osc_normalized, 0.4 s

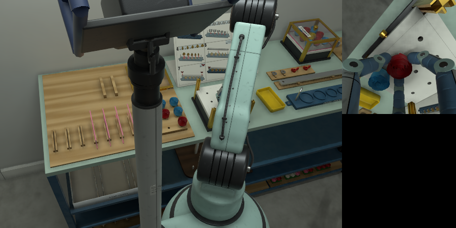R 347 -252 103, 0 0 -100, 97 24 0, 30, tips 0 -23 147, 21 12 146, -20 12 146. Base. Camera -389 317 1030, 60 -26 -75, -32 -94 7

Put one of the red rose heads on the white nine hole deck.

[0.000, -0.002, -0.035, 0.000, 0.000, 0.000, 0.78, 0.000, 0.000, 0.000, 0.000, 0.000, 0.000, 0.000, 0.000, 0.000, 0.000, 0.000, 0.000]
